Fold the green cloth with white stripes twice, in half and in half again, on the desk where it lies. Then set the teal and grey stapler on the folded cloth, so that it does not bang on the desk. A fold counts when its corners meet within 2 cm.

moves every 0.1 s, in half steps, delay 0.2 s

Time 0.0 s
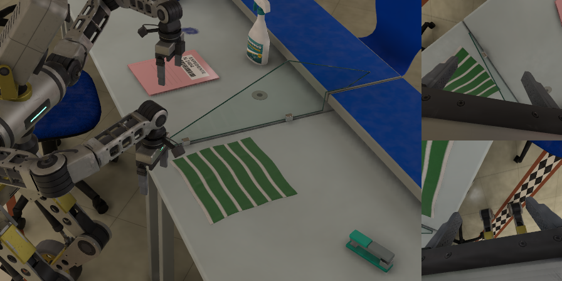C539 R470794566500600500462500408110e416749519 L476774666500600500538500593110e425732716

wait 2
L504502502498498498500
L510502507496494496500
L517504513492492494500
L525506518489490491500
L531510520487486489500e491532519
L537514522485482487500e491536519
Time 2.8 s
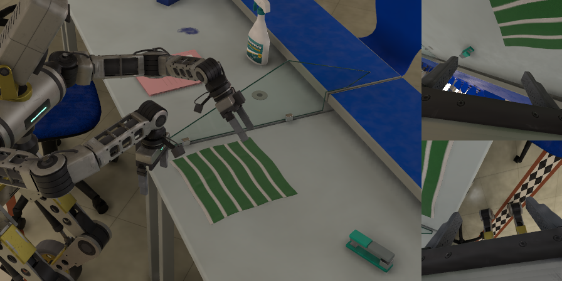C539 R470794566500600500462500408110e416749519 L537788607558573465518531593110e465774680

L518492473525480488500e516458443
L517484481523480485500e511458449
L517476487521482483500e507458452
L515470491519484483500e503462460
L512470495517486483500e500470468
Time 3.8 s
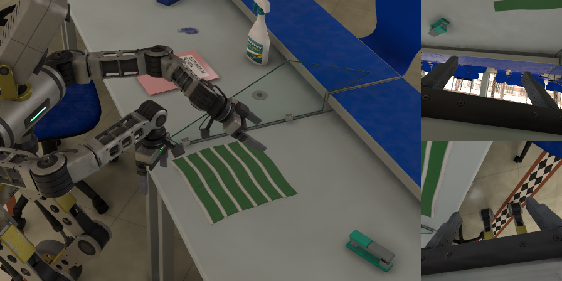C539 R470794566500600500462500408110e416749519 L545778598579561508493496600110e469757658

L500500500500500500500
hold
hold
R518490501500492496460 L511512489500500500460
R538478502503484490460 L523528477500500500460
R554468501505478486460 L523546477500500500460
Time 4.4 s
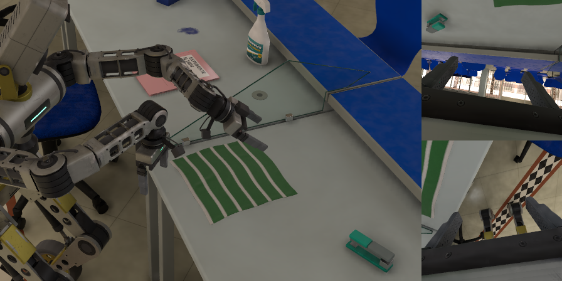C539 R470793566500600500462500407105e417748519 L545778598579560508493496600110e469757656

R562464502503474484460 L517554485500500500460
R566466502501470482479 L508538493500500500460
R568472504501470480500 L502514498500500500460
R566480502501470480500 L500498500500500500460
R564488502501470480500 L500498500500500500476
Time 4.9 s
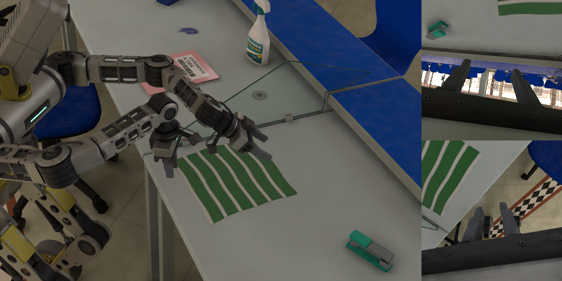C539 R486785566513599504485506401028e419746527 L550788594579561508492496600067e469762651

R564496502499472480500
R562502502497474480500
R554504503497476480500
R544504503499480484500
R526500502499488490500
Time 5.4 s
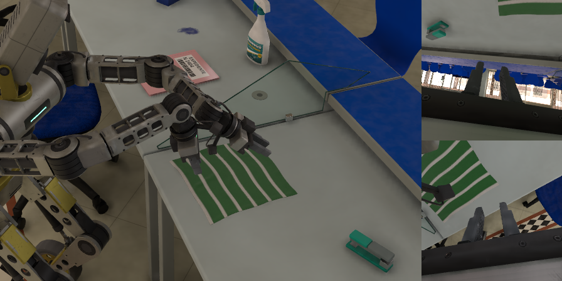C539 R503783567529595509513506401028e422748535 L549788594579561508492496600028e469762651

R510500501
hold
hold
R500502500 L500502500
R500508500e500508498 L500508500e500504502
R500522500e500520500 L500522500e500516502
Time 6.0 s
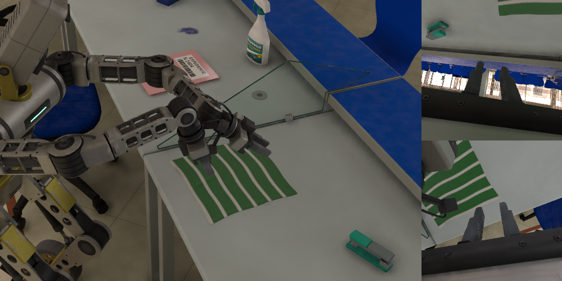C539 R507783567534593511520504402028e423749536 L549788594579561508492496600028e469762651

R500536500e500534500 L500536502e500532502
R500546500e500544498 L500548500e500544502
R498550500e500546496 L500550500e500546500
R500548500e500544498 L500548500e500546500
R500542500e500542500 L500542500e500542500
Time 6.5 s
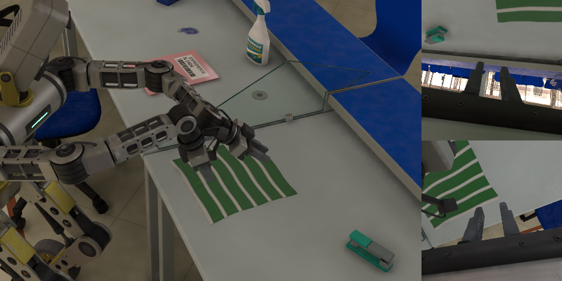C539 R507792567534594511520504402028e423758536 L549797594579561508492496600028e469770651

R500542502e500542500 L500542500e500544500
R500542500e500540500 L500540500e500542500
R500542500e500540500 L500540500e500540500
R500538500e500542500 L500540500e500540500
R500536500e500540500 L500538500e500538500
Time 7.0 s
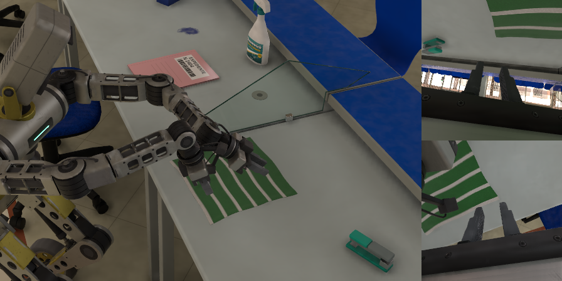C539 R507804567534593511520504402028e423769535 L549809594579561508492496600028e469782651

R500536500e500536502 L500536500e500536500
R500530500e500534504 L500528500e500534500
R500516500e500522506 L500516500e500522500
hold
hold
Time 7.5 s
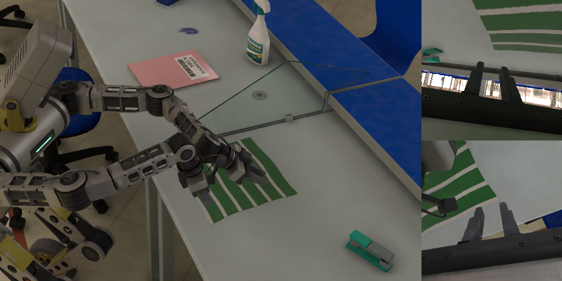C539 R507813567534594511520504402028e423778536 L549818594579561508492496600028e469791651

hold
hold
R504522500 L514518503
R508546501 L530536506500502500500
R514566503 L544552507500504500500
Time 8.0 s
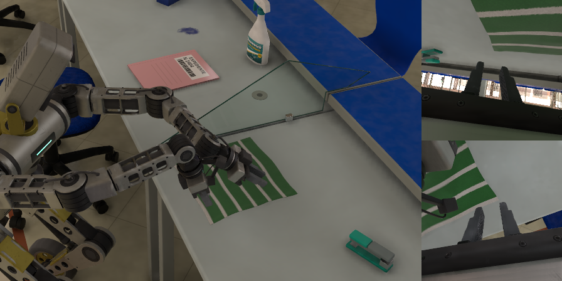C539 R507813567534593511520504402028e423779536 L550818594579561508493496600028e469791651

R514570503 L546554507
R516568503 L546552507500504498500
R516562503 L542546505
R512548505 L534536504500502500500
R508534503 L524524500
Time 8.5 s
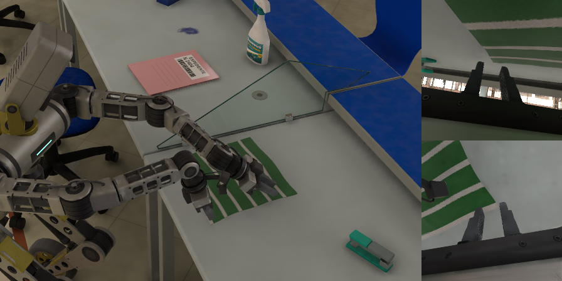C539 R511830568534594511520504402028e425788538 L561831596580560506495496600028e469798645

R506516502502502500500 L512512501
R504510502
hold
hold
R502510502500498500495 L504510502502498500495
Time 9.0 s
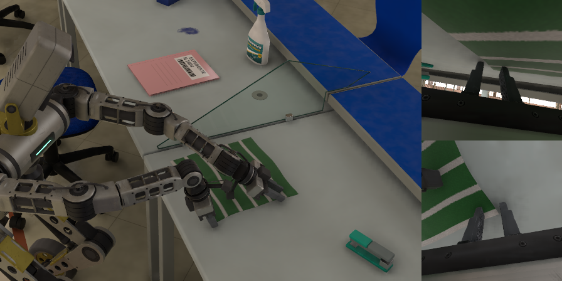C539 R512835568534593511519505402028e426790540 L565834596580560505496496600028e468800642

hold
R502510500500500502495 L504510502500500502495
R502510500 L504510504500500502495
R502510500500500502495
L502510500502498502495
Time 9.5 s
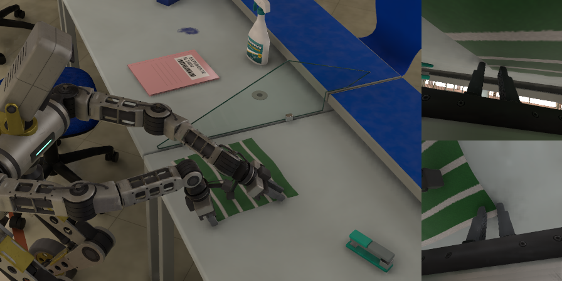C539 R512835568534593511519504402019e426790540 L565834596580560505496496600018e468800641

R500510498500500500495
L500510500500500502496
R500510496500500502497
L500510500500500502497
R500510498498500502497
